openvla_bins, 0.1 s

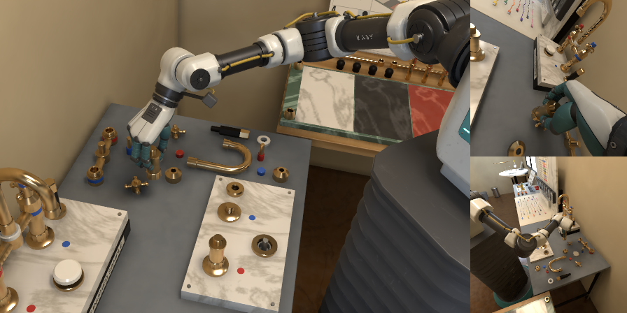R -186 7 1148, -9 72 68, -61 50 -61, 22, tips 16 28 124, 24 64 125, 6 65 125, -10 42 56, -22 42 51. Base. Camera 938, 8 -72 -69

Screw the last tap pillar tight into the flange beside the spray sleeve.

132 131 125 129 118 118 20 128 128 128 128 128 128 128 128 128 128 128 128 128 128 128 128 128 128
